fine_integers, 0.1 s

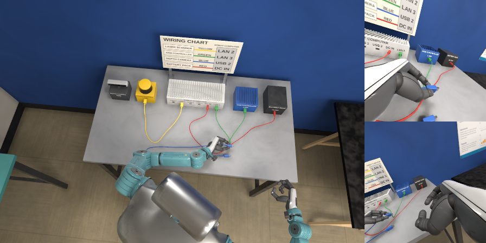R 449 -276 181, 15 85 -50, 99 -15 4, 8, tips 18 30 106, 18 64 108, 7 43 74. L 535 14 60, 50 -71 -50, -83 -56 -4, 0, tips 15 -36 124, 17 -57 126, 7 -44 64. Base. Camera 15 -37 1434, 33 23 -92, 58 -82 1
44868,-27607,18068,-17204,-15089,-10268,820,1802,3020,10620,1763,6369,10773,658,4310,7397,53495,1378,5973,21005,-11515,12443,0,1479,-3639,12439,1742,-5667,12627,654,-4433,6364,0,0,0

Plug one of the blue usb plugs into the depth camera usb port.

44869,-27608,18067,-17205,-15090,-10268,862,1799,3026,10619,1751,6409,10765,656,4318,7416,53514,1382,5962,21004,-11514,12442,0,1651,-5043,11973,1899,-4101,12035,654,-4434,6351,-213,374,0
